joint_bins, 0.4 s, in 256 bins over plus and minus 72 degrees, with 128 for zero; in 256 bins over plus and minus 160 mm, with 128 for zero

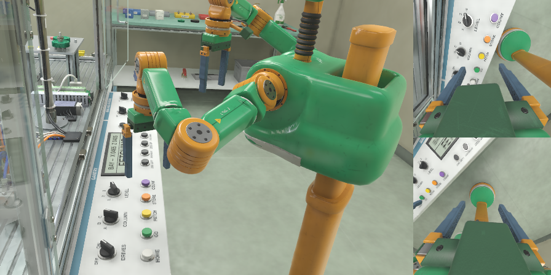R joints 114 0 -72 86 -66 108 -87, 277 30 1016, 0 0 -100, 0 -100 0, 80. L joints -35 77 58 130 96 -114 10, 231 326 898, 0 0 -100, -36 -93 0, 80. Torso joints 718. Camera -239 828 1314, 49 -75 -44, -81 -58 9

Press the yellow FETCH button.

done
